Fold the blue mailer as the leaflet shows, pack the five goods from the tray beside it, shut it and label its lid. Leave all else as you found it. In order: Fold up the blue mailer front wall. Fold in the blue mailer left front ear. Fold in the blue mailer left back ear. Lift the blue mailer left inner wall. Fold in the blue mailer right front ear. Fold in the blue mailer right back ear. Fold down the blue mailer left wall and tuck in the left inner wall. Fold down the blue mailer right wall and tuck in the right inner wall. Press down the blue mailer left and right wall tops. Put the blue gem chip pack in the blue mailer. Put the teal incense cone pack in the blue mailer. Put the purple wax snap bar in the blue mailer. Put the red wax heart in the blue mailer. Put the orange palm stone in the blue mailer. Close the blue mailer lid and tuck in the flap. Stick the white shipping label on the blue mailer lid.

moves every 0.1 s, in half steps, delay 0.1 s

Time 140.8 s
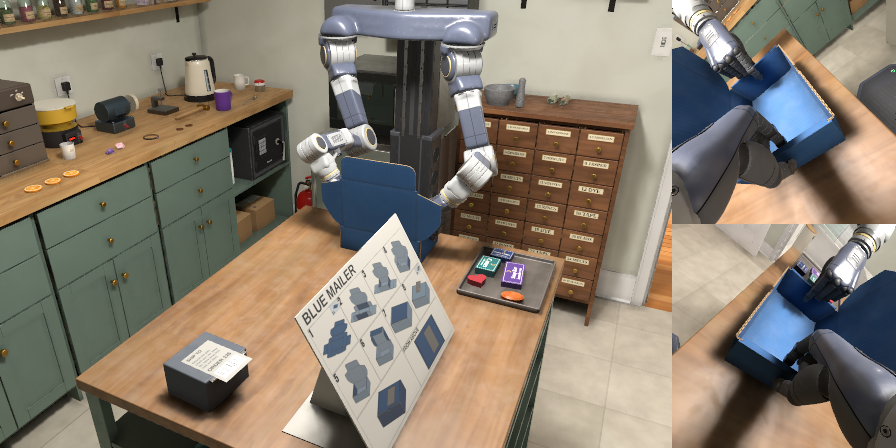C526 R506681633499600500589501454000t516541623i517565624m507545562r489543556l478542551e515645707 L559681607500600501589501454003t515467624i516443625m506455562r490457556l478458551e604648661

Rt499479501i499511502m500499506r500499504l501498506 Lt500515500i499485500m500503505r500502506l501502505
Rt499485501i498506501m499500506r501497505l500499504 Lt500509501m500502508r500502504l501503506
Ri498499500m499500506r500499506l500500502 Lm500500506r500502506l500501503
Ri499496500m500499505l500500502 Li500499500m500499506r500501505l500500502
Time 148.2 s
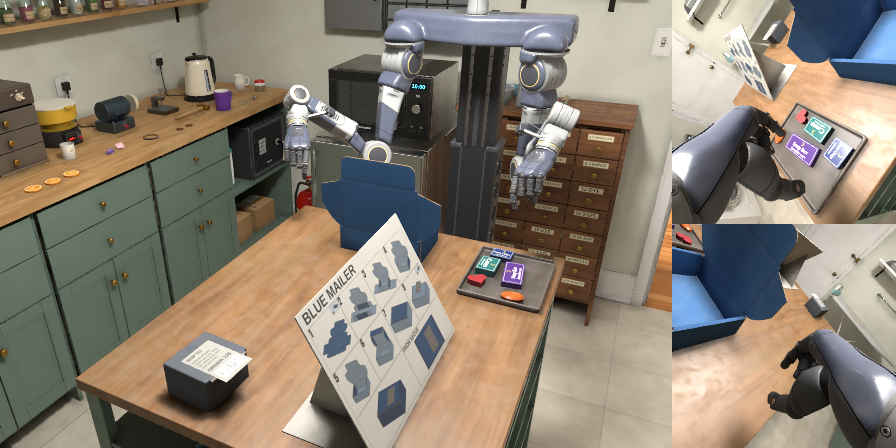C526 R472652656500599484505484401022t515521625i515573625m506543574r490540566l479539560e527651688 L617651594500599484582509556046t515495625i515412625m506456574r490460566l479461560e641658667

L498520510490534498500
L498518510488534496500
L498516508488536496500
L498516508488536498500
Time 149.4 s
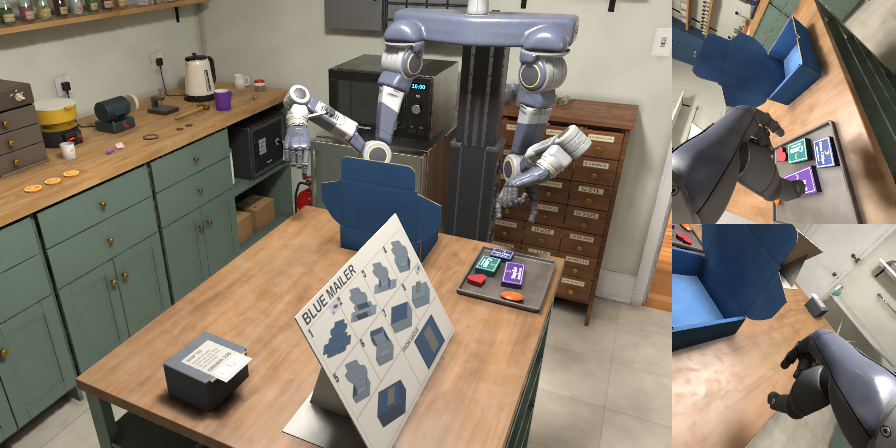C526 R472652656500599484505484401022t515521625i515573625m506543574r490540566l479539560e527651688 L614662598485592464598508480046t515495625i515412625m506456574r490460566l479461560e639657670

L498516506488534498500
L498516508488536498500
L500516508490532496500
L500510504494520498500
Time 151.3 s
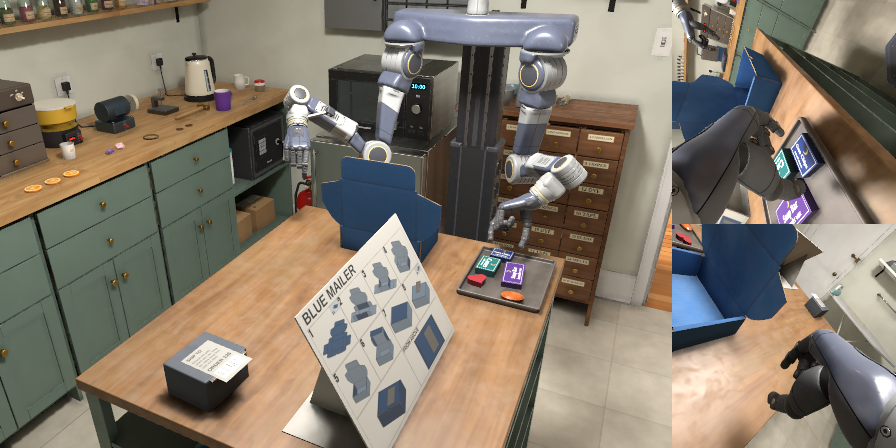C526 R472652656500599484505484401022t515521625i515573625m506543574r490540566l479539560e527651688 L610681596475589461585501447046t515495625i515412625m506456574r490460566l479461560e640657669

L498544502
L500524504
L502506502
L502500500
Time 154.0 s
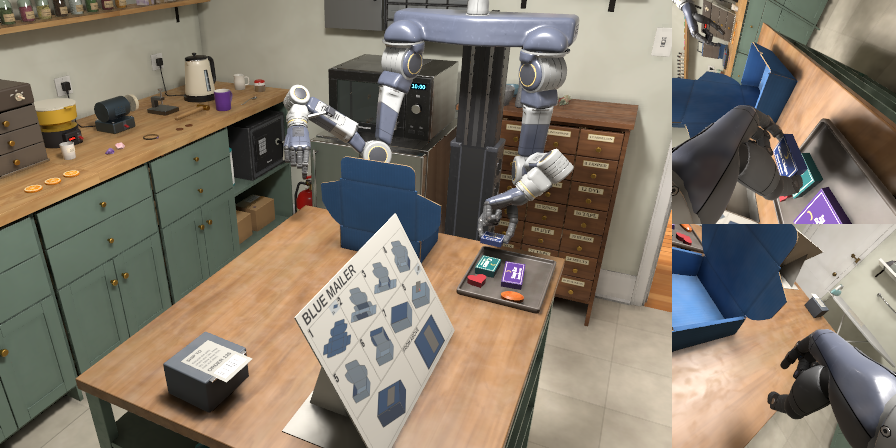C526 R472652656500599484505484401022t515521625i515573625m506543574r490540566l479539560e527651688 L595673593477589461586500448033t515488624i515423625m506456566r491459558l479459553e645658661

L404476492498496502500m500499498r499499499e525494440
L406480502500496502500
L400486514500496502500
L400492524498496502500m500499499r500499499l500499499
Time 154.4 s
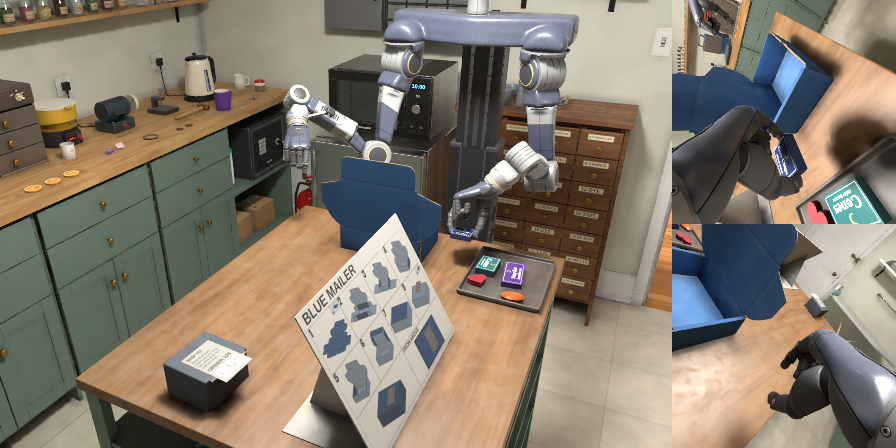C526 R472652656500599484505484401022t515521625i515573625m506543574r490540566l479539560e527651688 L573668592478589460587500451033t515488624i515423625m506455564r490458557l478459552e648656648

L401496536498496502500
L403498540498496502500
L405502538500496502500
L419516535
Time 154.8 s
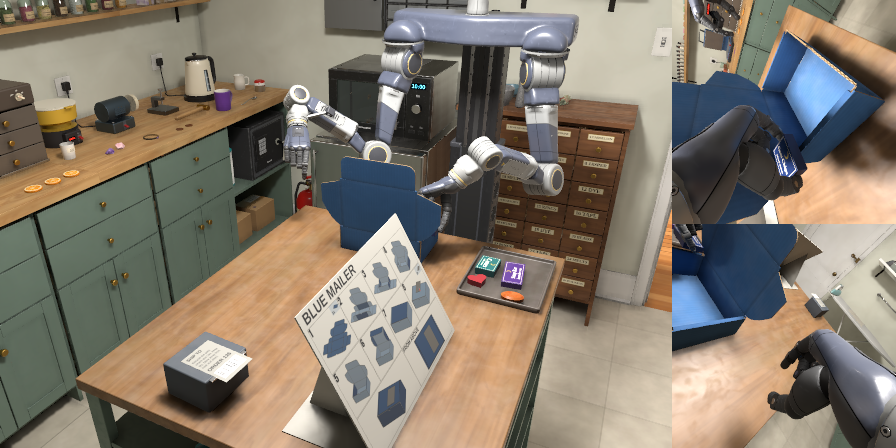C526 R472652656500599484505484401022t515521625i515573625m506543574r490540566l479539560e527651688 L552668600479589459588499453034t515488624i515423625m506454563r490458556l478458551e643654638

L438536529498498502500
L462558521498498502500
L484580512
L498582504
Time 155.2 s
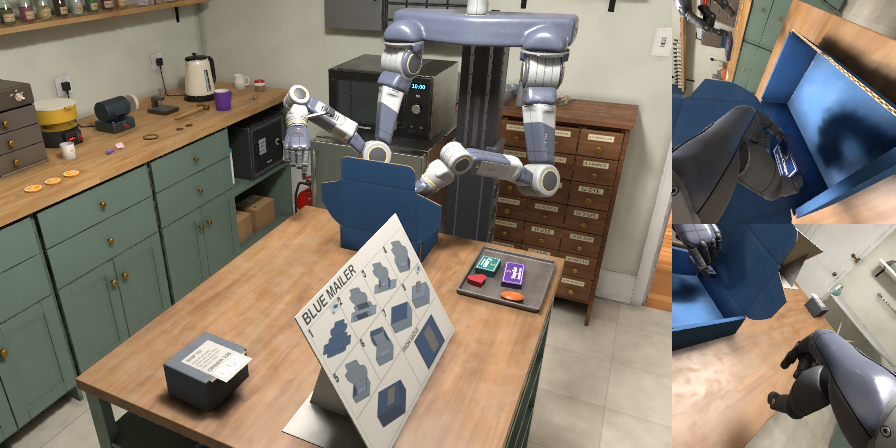C526 R472652656500599484505484401022t515521625i515573625m506543574r490540566l479539560e527651688 L540675605480589459589499455034t515488624i515423625m506454563r490458556l478458551e640653637

L504568500
L504544500
L502518500
hold
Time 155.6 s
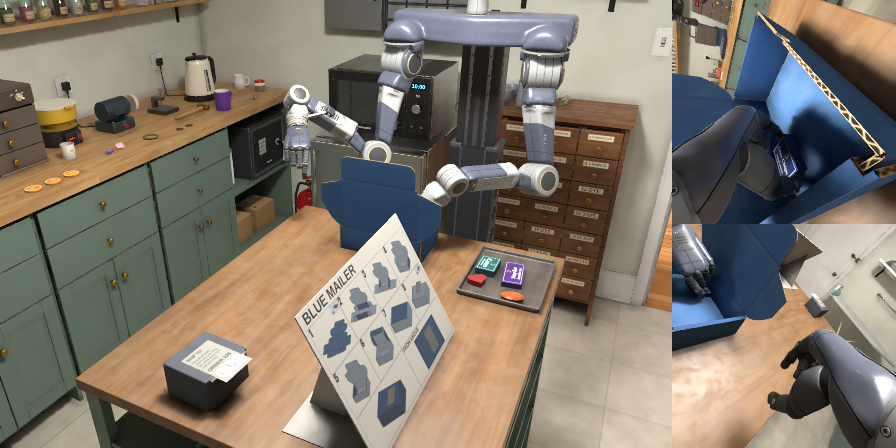C526 R472652656500599484505484401022t515521625i515573625m506543574r490540566l479539560e527651688 L539690605479589459589500455034t515488624i515423625m506454563r490458556l478458551e641655642

hold
L502498500
hold
hold
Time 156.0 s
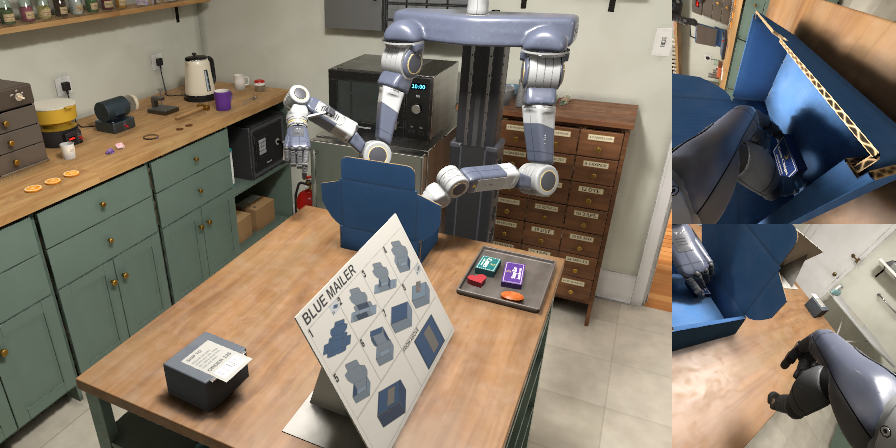C526 R472652656500599484505484401022t515521625i515573625m506543574r490540566l479539560e527651688 L539690605479588458589500455034t515488624i515424625m506454563r490458556l478458551e641655642

hold
L502500502t501489499i501510499
Lt500498500i500502500
Lt500501500i500499500
Lt500503500i500498500
Lt500503500i500497500
Lt500505500i500492500m500501502r500501501l500501501
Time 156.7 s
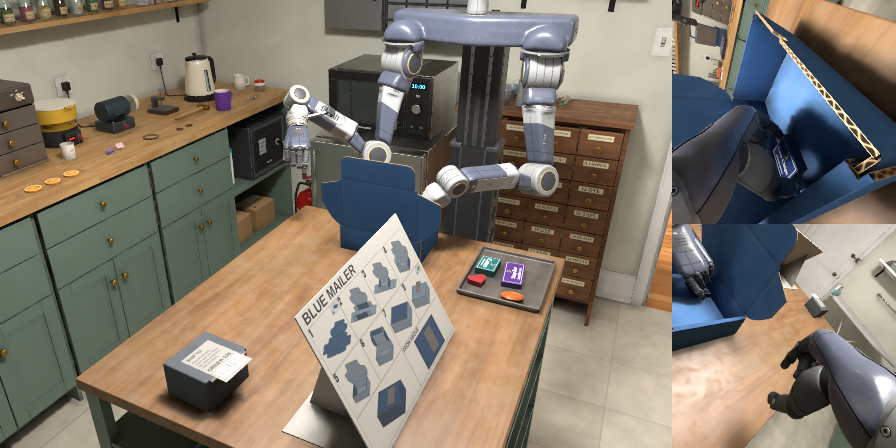C526 R472652656500599483505484401022t515521625i515573625m506543574r490540566l479539560e527651688 L539690605479588458589500455038t514491624i515421625m506454563r490458556l478458551e641655642

Lt500503500i500491500m500501505r500503503l501503503
Lt501501500i501491500m500500506r500502506l501503504
Lt501499500m500500506l501501505
Li501497500m500500506l500500504
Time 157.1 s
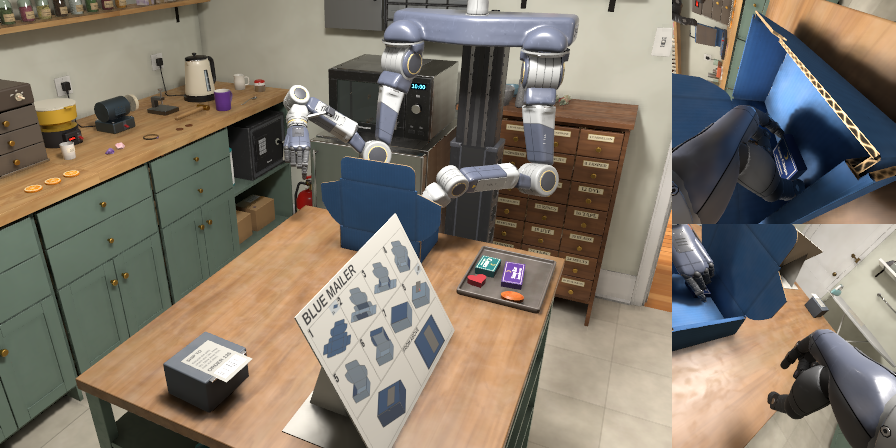C526 R472652656500599483505484401022t515521625i515573625m506543574r490540566l479539560e527651688 L539690605479588458589500455045t515494624i515412625m506455569r490460561l479461555e641655642

L502482500m500501505r500500502l500500502
L504438500t500496500i500503500r500500504l500501503
L510406498500498500500t500491500i500510500m500501500r500500502l501500501
L516408500502494500500t499500500i500502500m500500501r500500503l500500502
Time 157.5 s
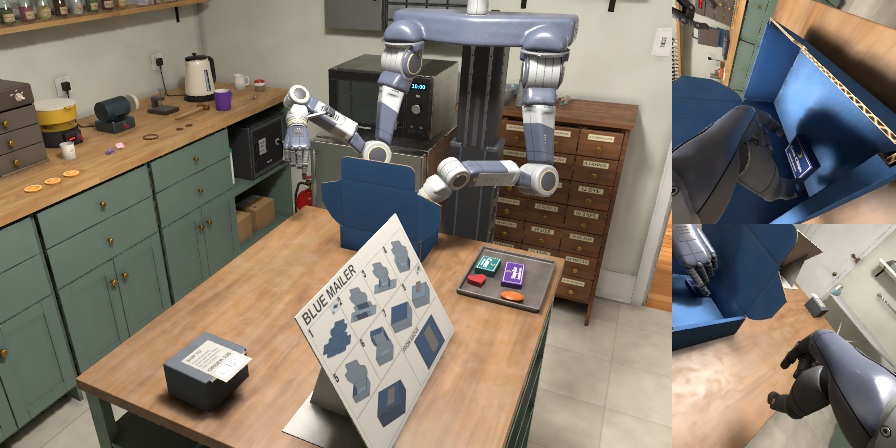C526 R472652656500599484505484401022t515521625i515573625m506543574r490540566l479539560e527651688 L539681605479588458589500455042t515491624i515413625m506456573r490460564l478461558e641655640

L522428498504488502500t500503500i500499500
L532454495508480502500t500505500m500500501l500500501
L542476491510474502500
L548490491512470502500
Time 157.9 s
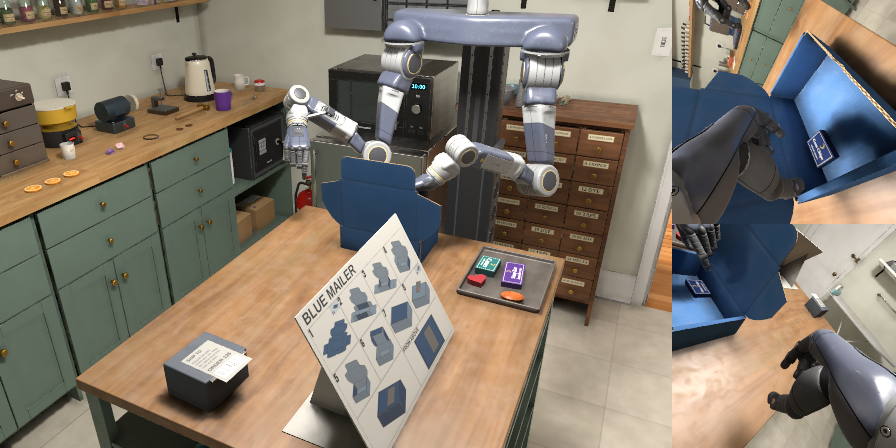C526 R472652656500599483505484401022t515521625i515573625m506543574r490540566l479539560e527651688 L545668604482590460594503465042t515492624i515414625m506456574r490460566l478461559e641654639

L552498491512466502500
L556500491512466504500
L558498489512466504500
L556498489512466502500
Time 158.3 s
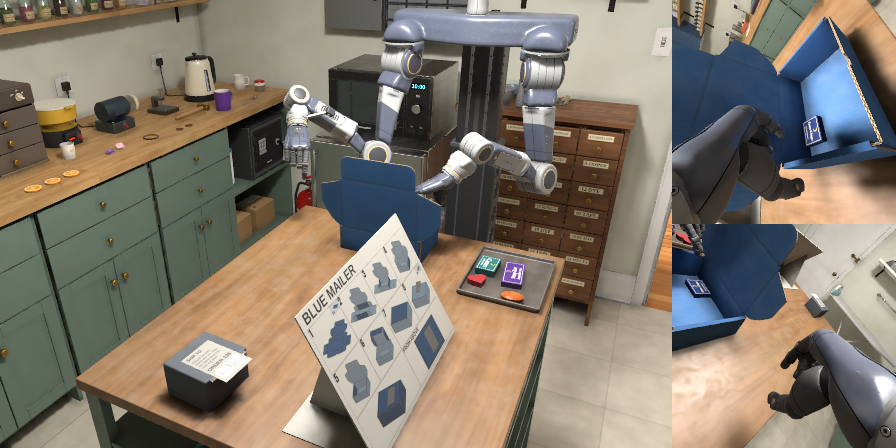C526 R472652656500599483505484401022t515521625i515573625m506543574r490540566l479539560e527651688 L557667602489593465599508490042t515492624i515414625m506456574r490460566l479461559e644657650

L554498487512466502500
L554500487512466502500
L554500487512466502500
L552500489512466502500
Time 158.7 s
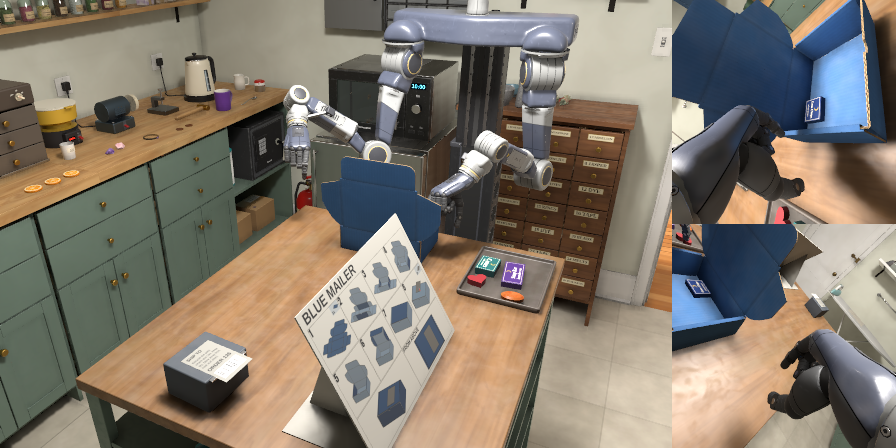C526 R472652656500599484505484401022t515521625i515573625m506543574r490540566l479539560e527651688 L568667599495596472598510517042t515492624i515414625m506456574r490460566l479461559e645658661

L550500487512466502500
L550500483510466502500
L548500477512466502500
L548500471512466502500
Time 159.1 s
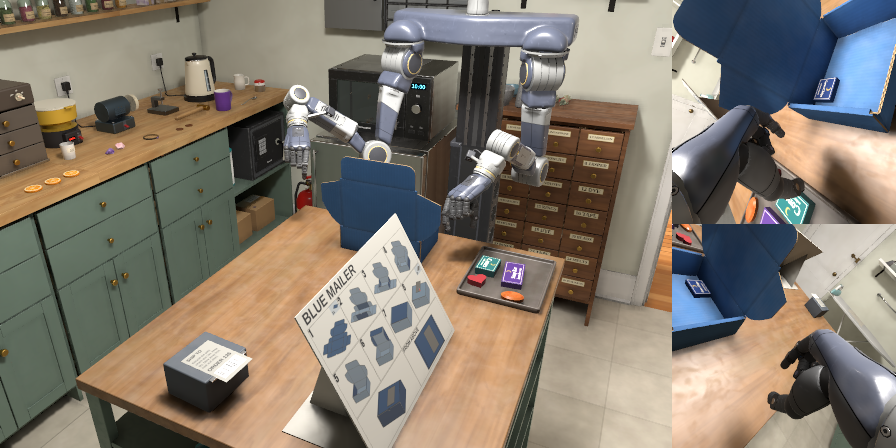C526 R472652656500599483505483401022t515521625i515573625m506543574r490540566l479539560e527651688 L579667596499598480590509543042t515492624i515414625m506456574r490460566l479461559e644657668

L547500465512466504500
L547498461512464504500
L545496461512464502500
L543496461512466502500
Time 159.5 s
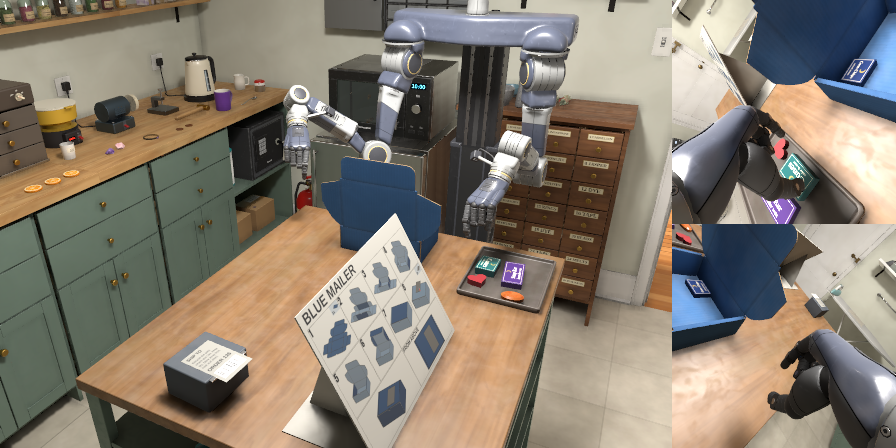C526 R472652656500599483505484401022t515521625i515573625m506543574r490540566l479539560e527651688 L589667588501599490575506566042t515492624i515414625m506456574r490460566l479461559e644658666

L541496463512466502500
L543498463512466502500
L537500469510472502500
L520500484504486502500
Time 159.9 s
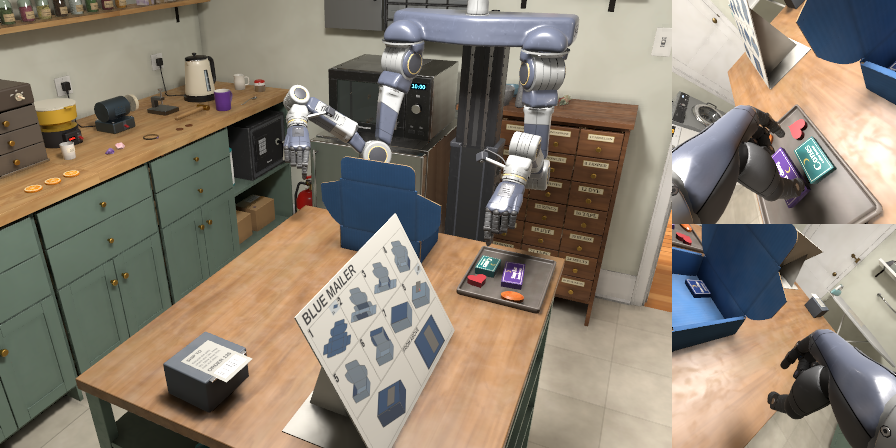C526 R472652656500599483505484401022t515521625i515573625m506543574r490540566l479539560e527651688 L598667580500600499556501583042t515492624i515414625m506456574r490460566l479461559e644658659

hold
L502498502
hold
L496512506500500500500t500506500i500494500
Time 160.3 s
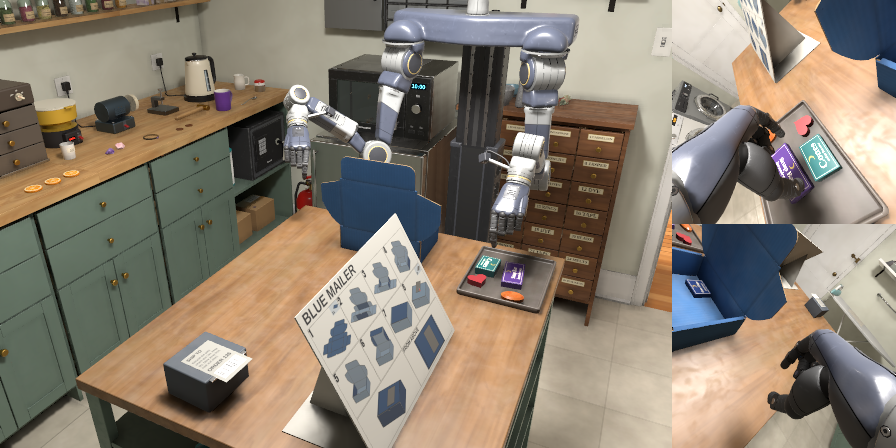C526 R472652656500599483505484401022t515521625i515573625m506543574r490540566l479539560e527651688 L599667579499600500553500585042t515492624i515414625m506456574r490460566l479461559e644658658

L482546514t500510500i500490500
L474572520i500492500
L478574518t500505500
L486564510
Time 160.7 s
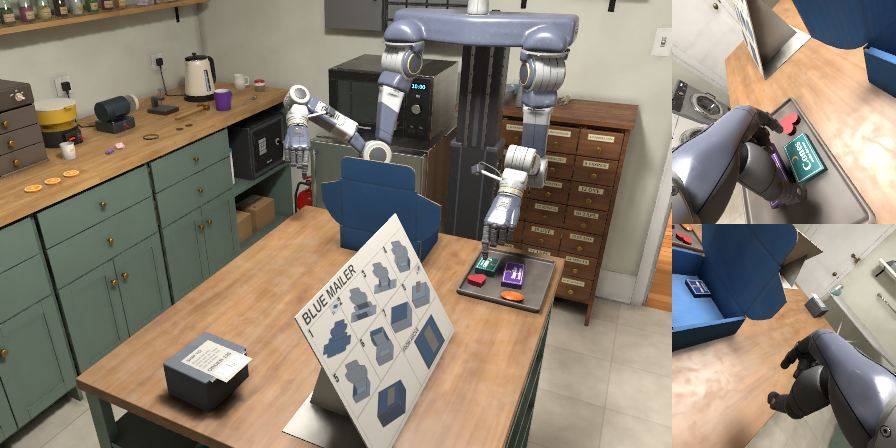C526 R472652656500599484505484401022t515521625i515573625m506543574r490540566l479539560e527651688 L595680582500600500553500585056t515502624i515405625m506456574r490460566l479461559e644658666

L494554506
L500542504
L502522502
hold
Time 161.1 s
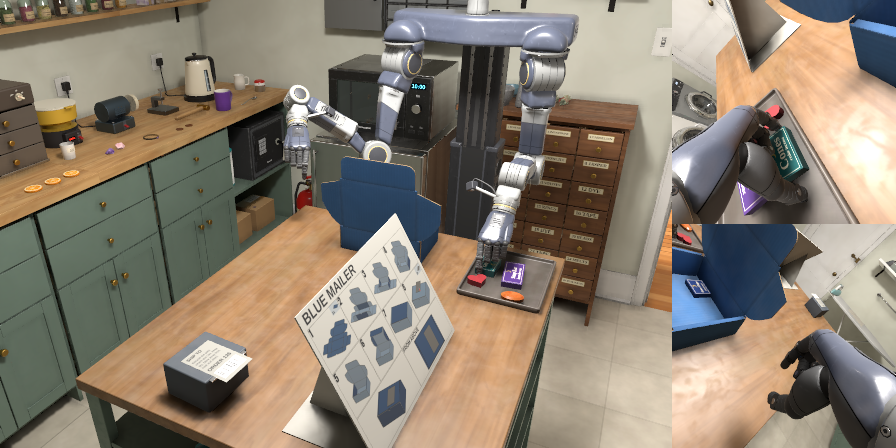C526 R472652656500599484505484401022t515521625i515573625m506543574r490540566l479539560e527651688 L594689583500600500553500585057t515502624i515405625m506456574r490460566l479461559e643657670

hold
Lt500498500i500503500
Lt500496500i500506500
Lt500496500
Lt500496500i500505500
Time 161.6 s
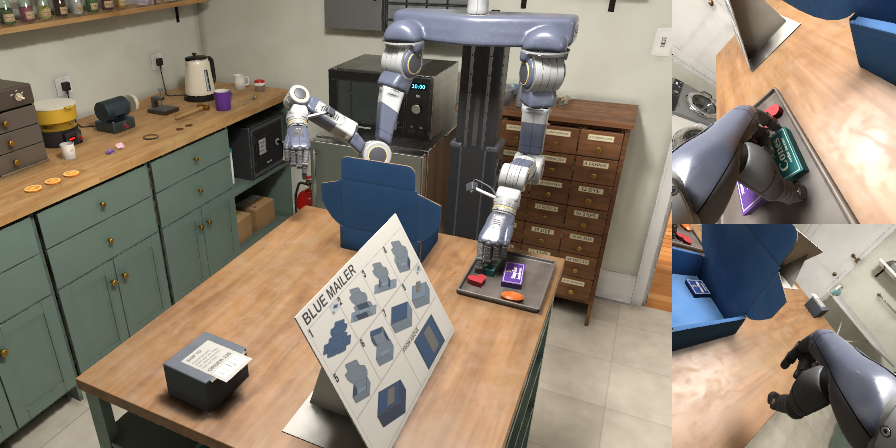C526 R472652656500599484505484401022t515521625i515573625m506543574r490540566l479539560e527651688 L594689582500600500553500585052t515500625i515409625m506456574r490460566l479461559e643657670

Lt500496500i500506500
Lt500496500i500506500
Lt500496500i500506500
Lr500500499
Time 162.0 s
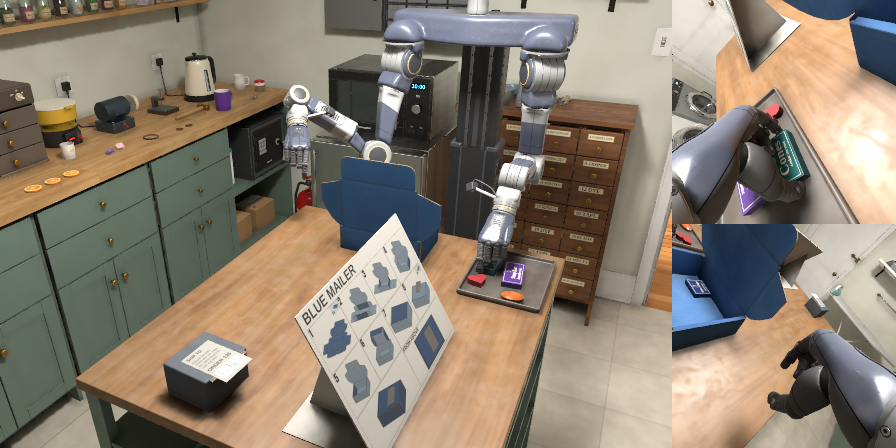C526 R472652656500599484505484401022t515521625i515573625m506543574r490540566l479539560e527651688 L594689582499600500553500585046t515496624i515414625m506456574r490460566l479461559e643657670

Lt500490500i500510500m500500497r500500498l500500498
Lt501484500i501516499r500500497l501500497
Li501516499m500500497r500500497
Lt501482500i502517499m500500497r500500497l501499497
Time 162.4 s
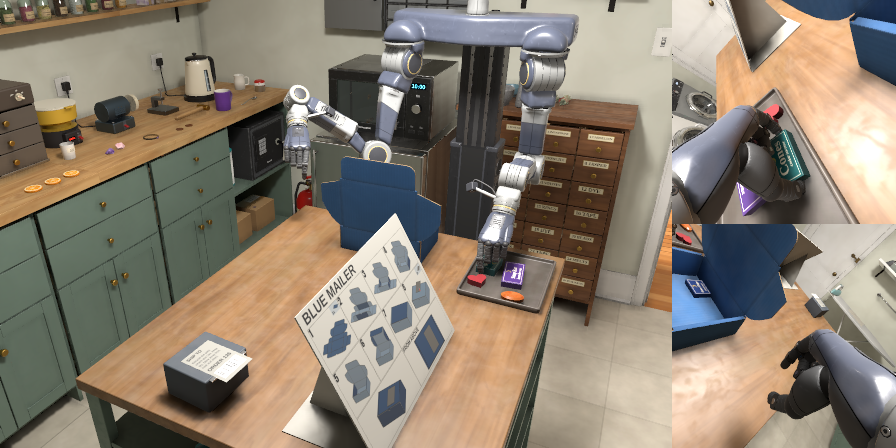C526 R472652656500599484505484401022t515521625i515573625m506543574r490540566l479539560e527651688 L594689582499600500553500585044t515495625i515415625m506456572r490460564l479461557e643657670

Lt500483499i501517499m500500497r500500497
Lm500500497r500500497l500500498
Lm500500497r500500497l500500498
hold
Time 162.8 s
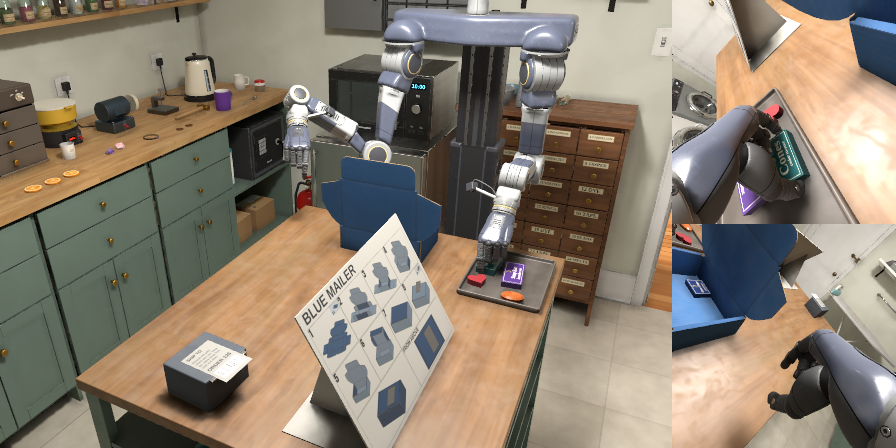C526 R472652656500599483505484401022t515521625i515573625m506543574r490540566l479539560e527651688 L594689583499600500553500585043t515494625i515415625m506456568r490460560l479460555e643657670

Lm500500497r500499497l500499498
hold
Lm500500497l500499498
L502498502
L498468500500502500500m500499498r499499499l500499499
L494430500500506500500
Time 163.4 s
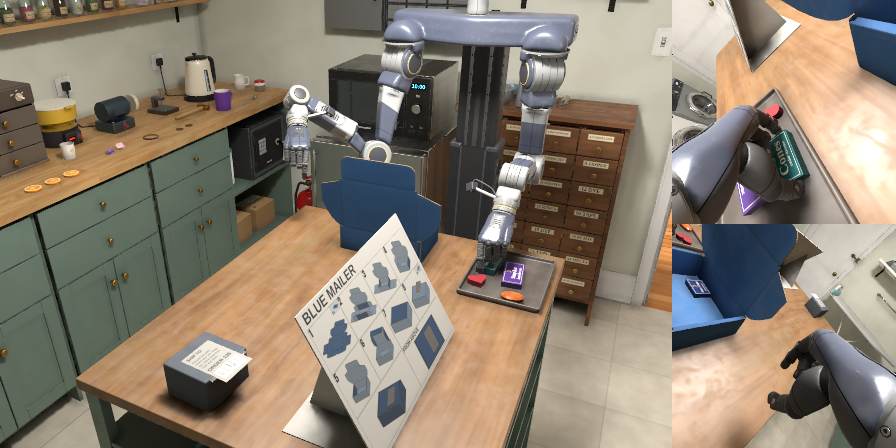C526 R472652656500599484505484401022t515521625i515573625m506543574r490540566l479539560e527651688 L594688583500600500553500585043t515494624i515415625m506456563r490460557l478459551e643657669

L482424504500514500500
L470444511500522500500r500498499
L460462515500530500500
L456470517500534500500
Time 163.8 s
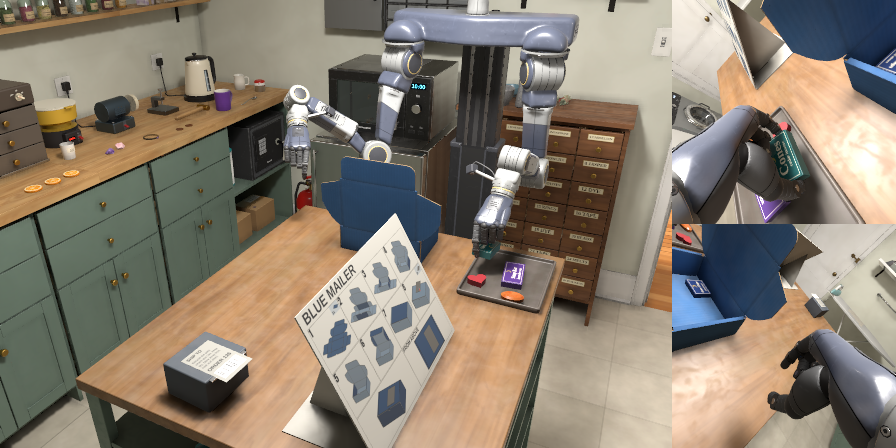C526 R472652656500599484505484401022t515521625i515573625m506543574r490540566l479539560e527651688 L590675583500600500561500579044t515494624i515415625m506455563r490458556l478458551e644658662

L454476521500536500500e507496450
L454478525500538500500
L458482527500538500500
L459486533502538500500
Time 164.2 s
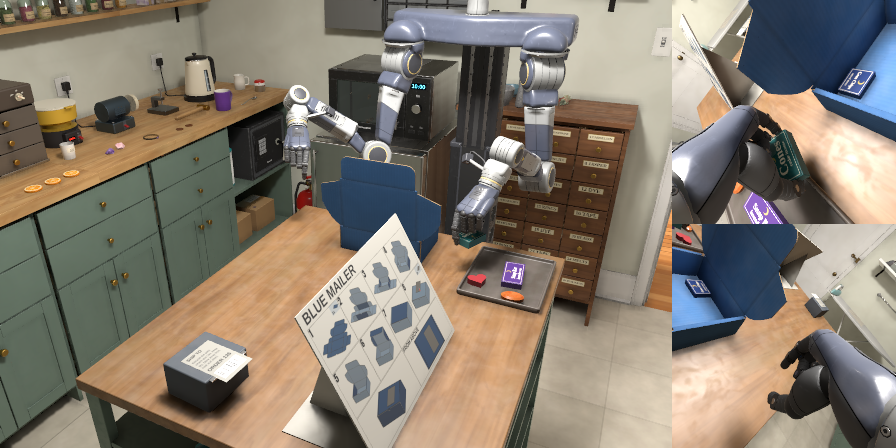C526 R472652656500599484505484401022t515521625i515573625m506543574r490540566l479539560e527651688 L579670588500600500580500560044t515494624i515415625m506455563r490457556l478458551e645657652

L463494537502538502500
L463498541500538502500
L465500543500536500500
L467498543500536500500
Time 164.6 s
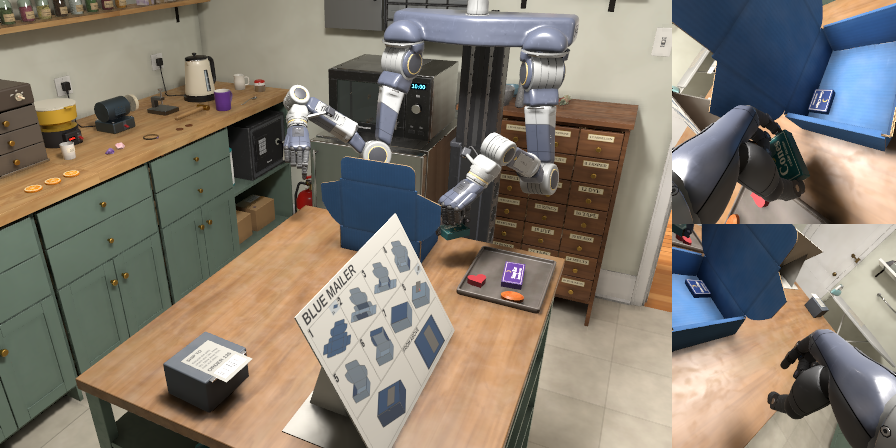C526 R472652656500599484505484401022t515521625i515573625m506543574r490540566l479539560e527651688 L570668595500600500594500534044t515494624i515415625m506455563r490457556l478458551e645656646

L467498541500538502500
L467498541500538502500
L465498541500536500500
L465498543500536500500
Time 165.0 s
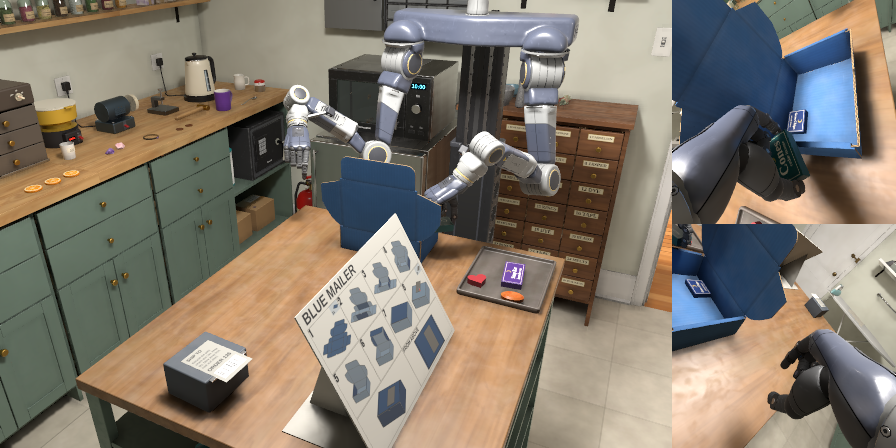C526 R472652656500599484505484401022t515521625i515573625m506543574r490540566l479539560e527651688 L563668604500600500600500506044t515494624i515415625m506455563r490457556l478458551e643655641

L467498541500536500500
L467498541502538500500
L467498541502536500500
L469502539500534502500
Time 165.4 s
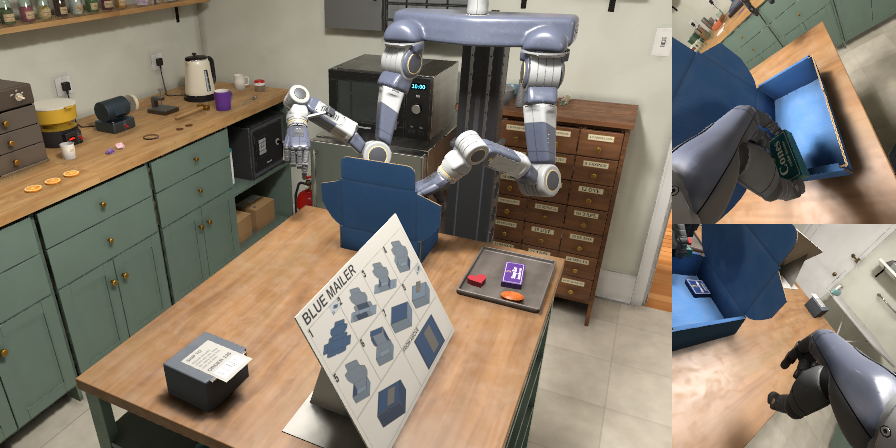C526 R472652656500599483505484401022t515521625i515573625m506543574r490540566l479539560e527651688 L555668613501600500598499478044t515494624i515415625m506455563r490457556l478458551e640652634

L473520536500530502500
L478540528500522500500
L488562516500512500500
L496580504500506502500
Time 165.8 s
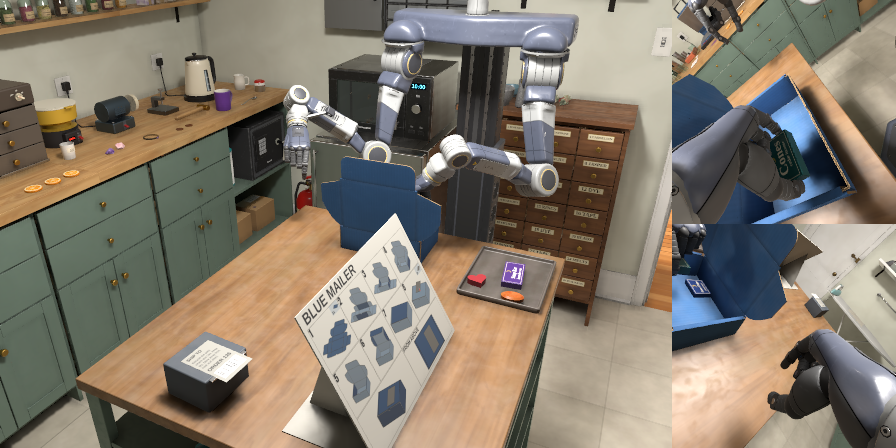C526 R472652656500599484505484401022t515521625i515573625m506543574r490540566l479539560e527651688 L548674621501600500590499456044t515494624i515415625m506455563r490457556l478458551e637651632

L502576500e514508520
L506560500
L504534500
L504512502
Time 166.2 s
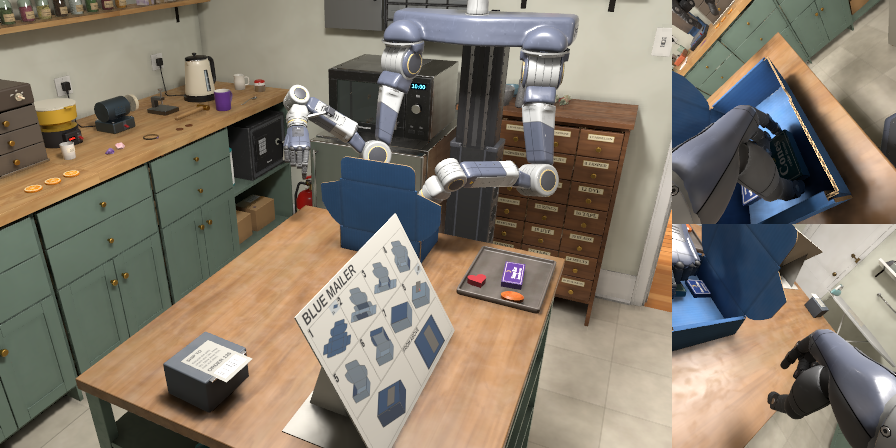C526 R472652656500599484505484401022t515521625i515573625m506543574r490540566l479539560e527650688 L548689621501600500589500454044t515494624i515415625m506455563r490457556l478458551e639653635

hold
hold
L502500500500500500500
hold
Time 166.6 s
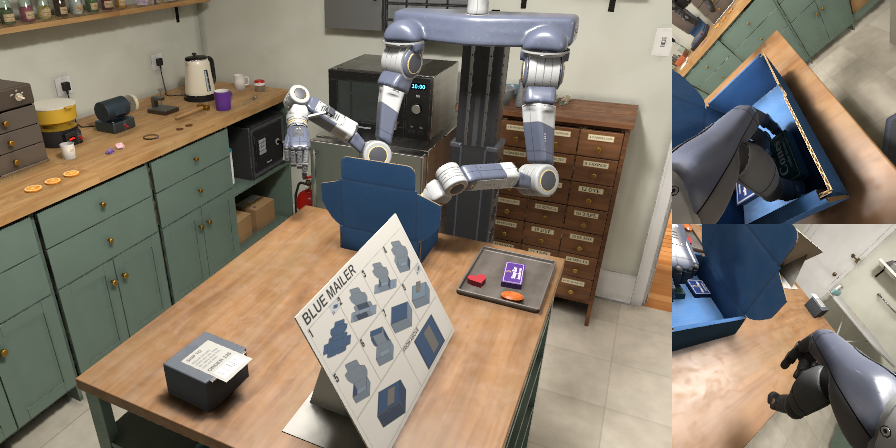C526 R472652656500599483505483401022t515521625i515573625m506543574r490540566l479539560e527650688 L548690621500600500589500455044t515495624i514416625m506455563r490457556l478458551e639653636

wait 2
Lt500484500i502516499
Lt500492500i501508500
Lt500501500i500499500
Lt500501500i500498500
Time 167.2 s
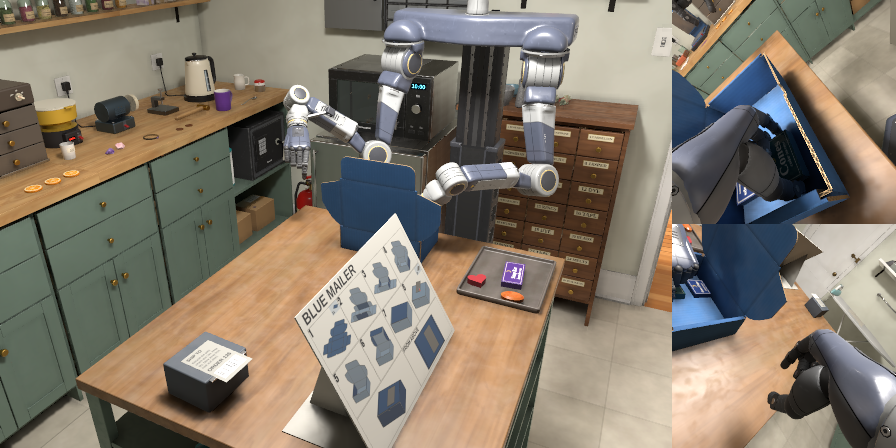C526 R472652656500599483505484401022t515521625i515573625m506543574r490540566l479539560e527650688 L548690621499600500589501455044t515495624i515416625m506455563r490457556l478458551e639653636

Lt500502500i499497500
Lt500503500i500496500
Lt500505500i500492500m500501503r500501502l500501502
Li500491500m500501506r500501504l501502503
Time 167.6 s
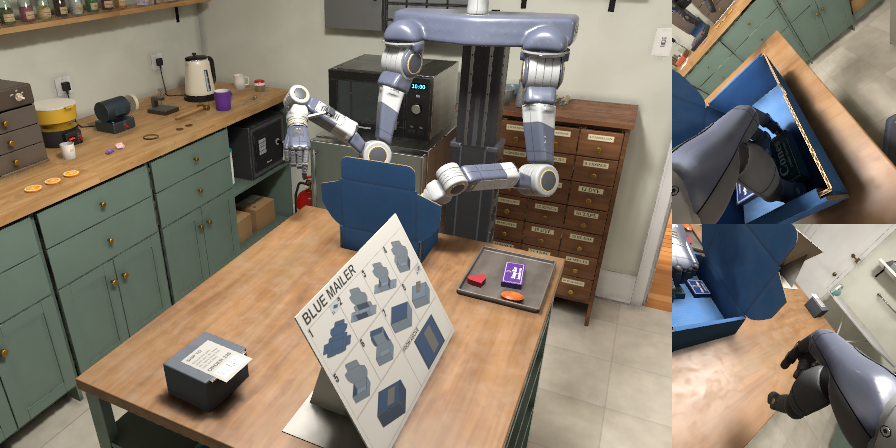C526 R472652656500599483505484401022t515521625i515573625m506543574r490540566l479539560e527650688 L548690621499600500589501455050t515499624i515413625m506455563r490457556l478458551e639653636

Lt501500500i500492499r500503505l501502505
Lm500500506r500501506l500501503
Lt500497500i500502500m500500507r500501506l500501506
L502498502t500499500i500502500r500500502l500500502
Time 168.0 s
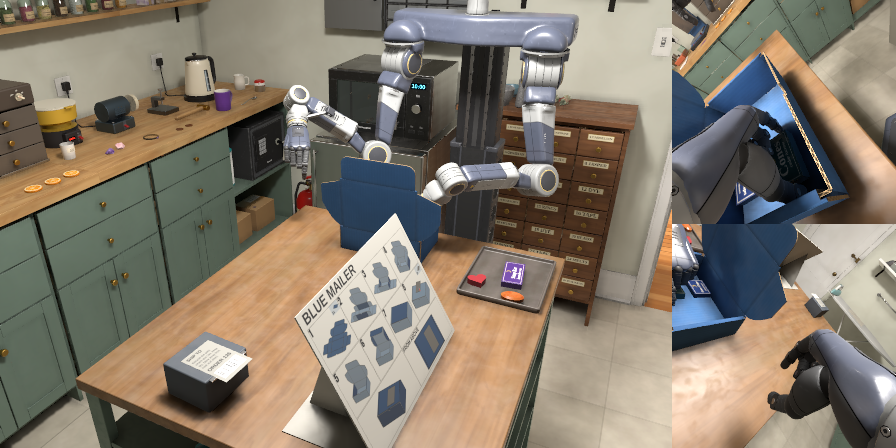C526 R472652656500599483505484401022t515521625i515573625m506543574r490540566l479539560e527650688 L548690621500600500589500455055t515500624i515404625m506456570r490460562l478460556e639653636

Lr500500502l501500502
L502472502i500501500r500500502l501500501
L504430502r500500502
L508404500l500500501
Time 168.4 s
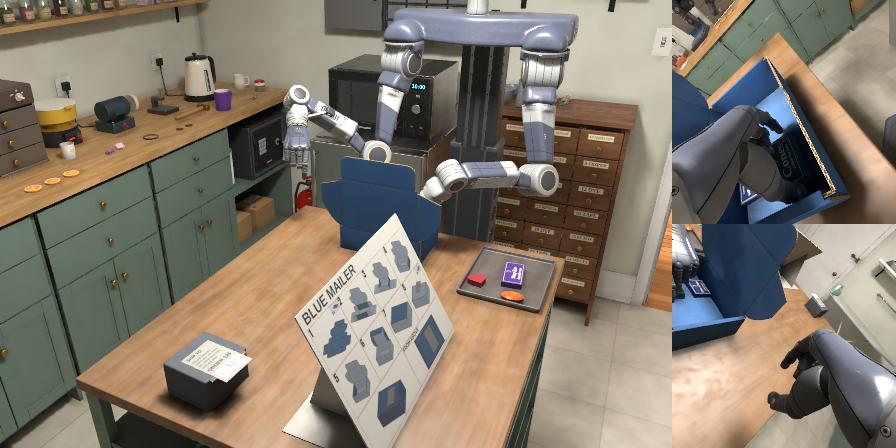C526 R472652656500599484505484401022t515521625i515573625m506543574r490540566l479539560e527650688 L548685621500600500589500455053t515500624i515406625m506456574r490460566l479461559e639653635

L512402496
L526420482498498500500
L543446467496498500500
L561472451494498502500
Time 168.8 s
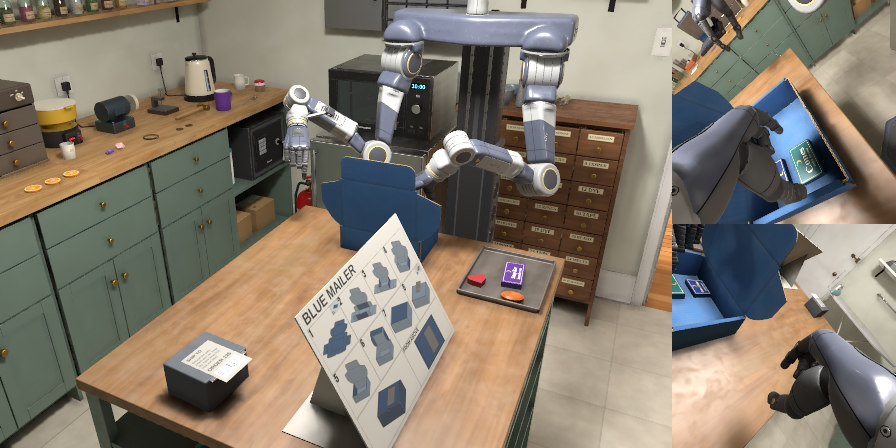C526 R472652656500599483505483401022t515521625i515573625m506543574r490540566l479539560e527650688 L552667618499600499589500455053t515500624i515407625m506456574r490460566l479461559e637650629

L577494439492498504500
L585504433492496504500
L587506433490496504500
L587504435490498504500
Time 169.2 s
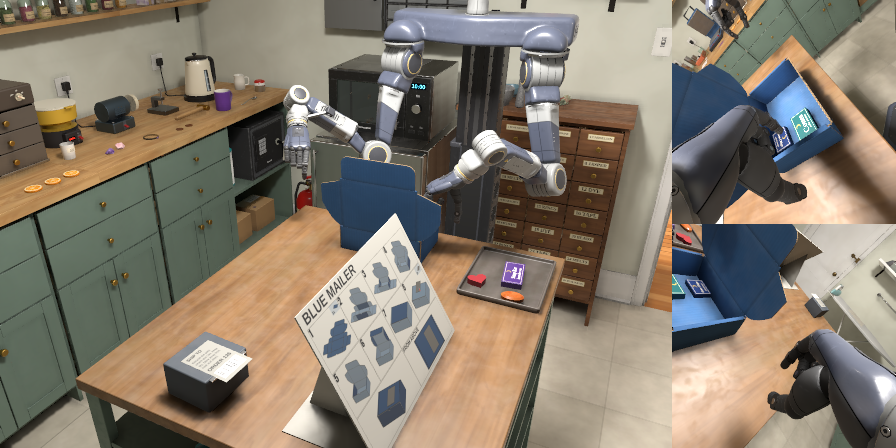C526 R472652656500599483505483401022t515521625i515573625m506543574r490540566l479539560e527650688 L568665605496600493591500458053t515500624i515407625m506456574r490460566l479461559e644652633

L585504435490498502500e530500510
L585506435492496502500e528498504
L585508433492496504500e524498502
L585506433490498504500
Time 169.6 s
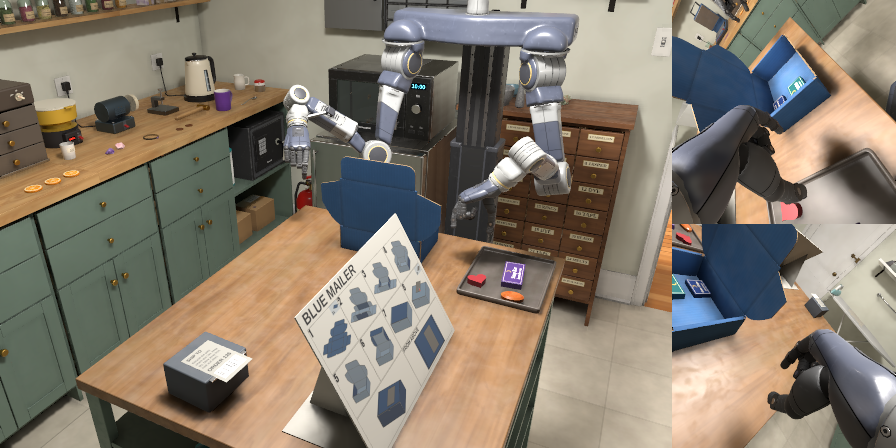C526 R472652656500599483505483402022t515521625i515573625m506543574r490540566l479539560e527650688 L587667590494599486592500460053t515500624i515407625m506456574r490460566l479461559e651652637

L585502431490496502500
L583500433490496502500
L583502437490498504500
L561504455494498502500
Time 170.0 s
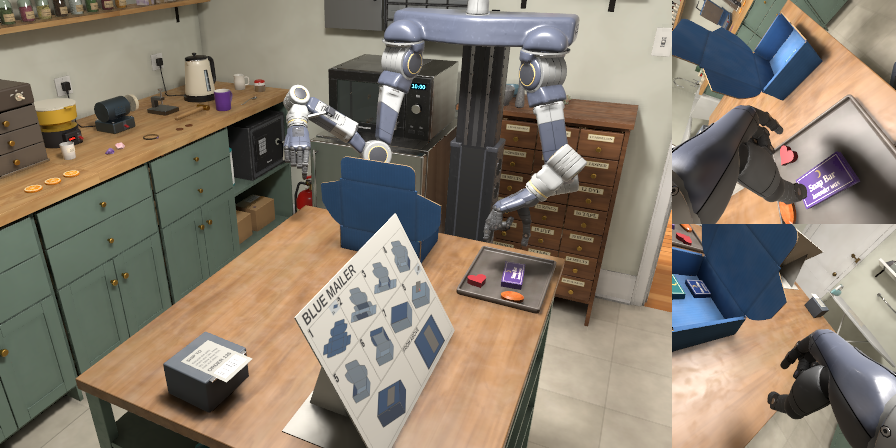C526 R472652656500599484505484401022t515521625i515573625m506543574r490540566l479539560e527650688 L607667573491597477592500462053t515500624i515407625m506456574r490460566l479461559e657651635

L526502482
L506498498498500500500
hold
Lt500499500i500502500
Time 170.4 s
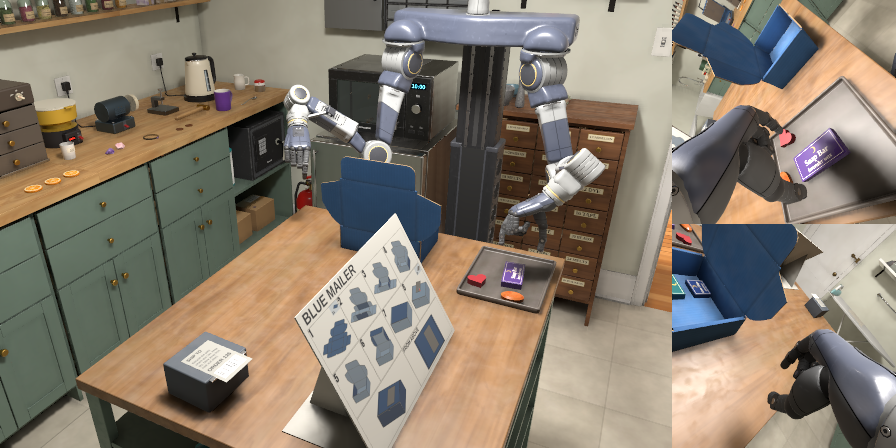C526 R472652656500599484505484401022t515521625i515573625m506543574r490540566l479539560e527650688 L611668570490597476593500462053t515500624i515407625m506456574r490460566l479461559e658650634

L494522500t500494500i500506500
L486556496i500507500
L484572498t500495500
L488568502t500495500i501506500m500500499
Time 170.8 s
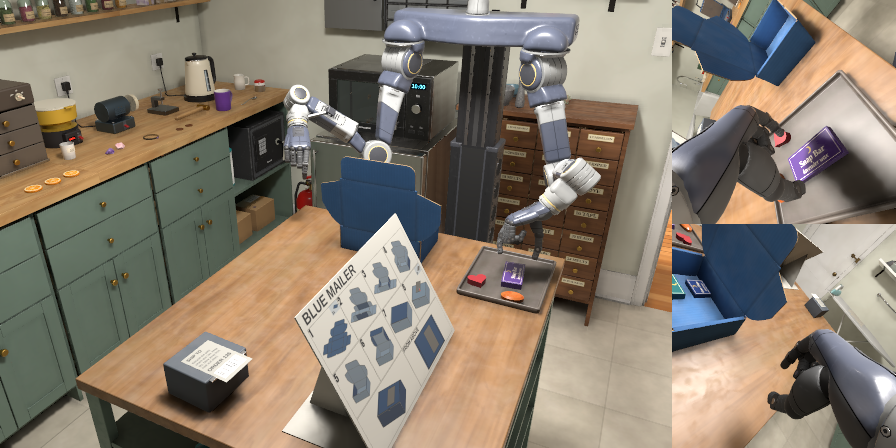C526 R472652656500599484505484401022t515521625i515573625m506543574r490540566l479539560e527650688 L608678569490597477593500462044t515494624i515413625m506456574r490460566l479461559e656652637

L496558504t500499500i500500501m499500500
L500550502i500499500m499500500
L500534500m500500501
L500514500m501500500
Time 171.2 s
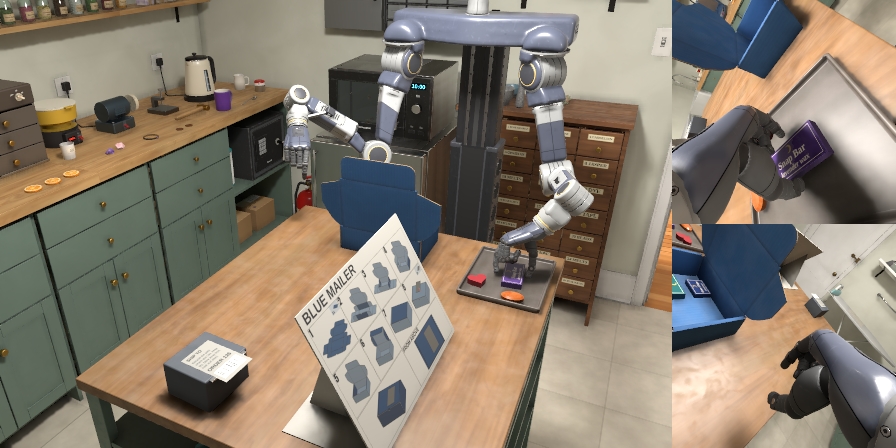C526 R472652656500599484505484401022t515521625i515573625m506543574r490540566l479539560e527650688 L607688569490597476593500462043t515493624i515414625m505456574r490460566l479461559e655653639

hold
hold
Lt500495500i500506500
hold
Li500506500
